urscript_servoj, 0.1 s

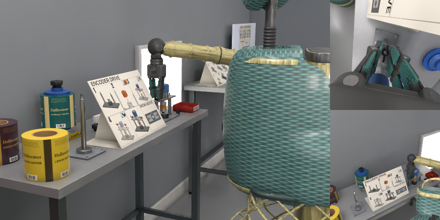R joints 124 81 68 114 100 98 -44, 590 -503 141, 0 1 -100, 97 -22 0, 22. Torso joints 576. Camera 16 1579 519, 24 -95 -21, -97 -25 0
servoj([2.1612, 1.4191, 1.1901, 1.9939, 1.7415, 1.7139, -0.7745])
rq_move(205)
set_torso([0.576])

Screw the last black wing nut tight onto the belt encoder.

servoj([2.1564, 1.4143, 1.2140, 1.9878, 1.7507, 1.7308, -0.7728])
